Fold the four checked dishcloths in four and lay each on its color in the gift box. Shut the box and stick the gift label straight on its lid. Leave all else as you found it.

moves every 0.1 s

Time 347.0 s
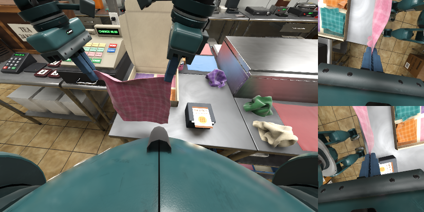C552 R506546310480598502510500599002e568464262 L453551316521598498491500400002e383498270 E500552

hold
hold
hold
hold
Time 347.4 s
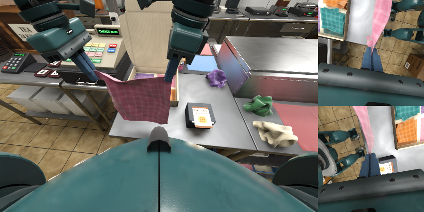C552 R506546310480598502510500599002e568464262 L453551316521598498491500400002e383498270 E500552

hold
hold
hold
hold
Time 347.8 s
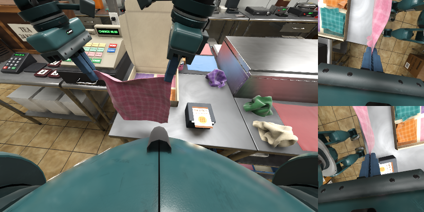C552 R506546310480598502510500599002e568464262 L453551316521598498491500400002e383498270 E500552

hold
hold
hold
hold
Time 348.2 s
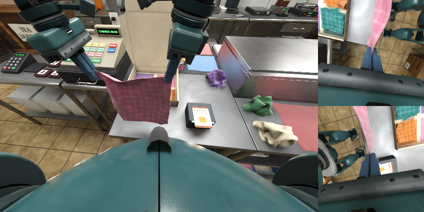C552 R506546310480598502510500599002e568464262 L453551316521598498491500400002e383498270 E500552

hold
hold
hold
hold
